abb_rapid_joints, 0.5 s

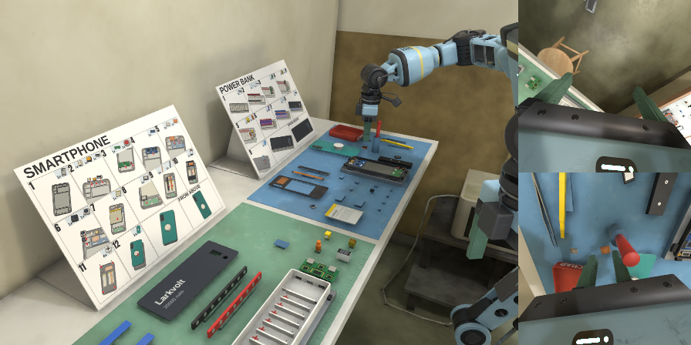R joints 74 83 -70 101 -97 75 -158, 397 -514 866, 0 0 -100, 6 100 0, 28. L joints 124 93 -90 138 -81 99 -119, 290 389 1041, 0 0 -100, -25 97 0, 110. Torso joints 455. Base. Camera 530 855 1418, 15 -87 -46, -98 -17 0
T_ROB_R: MoveAbsJ [74.3,83.2,-70.5,101.2,-97.1,74.6,-158.4], vmax, fine, tool0;
T_ROB_R: g_MoveTo 28.0;
T_ROB_L: MoveAbsJ [123.8,93.1,-90.1,138.3,-80.5,99.4,-119.3], vmax, fine, tool0;
T_ROB_L: g_MoveTo 110.0;
Set_torso [454.8];
Set_base [0.0,0.0,0.0];

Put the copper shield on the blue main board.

T_ROB_R: MoveAbsJ [73.8,82.9,-70.8,100.7,-97.4,73.8,-158.3], vmax, fine, tool0;
Set_base [0.0,-0.1,0.0];
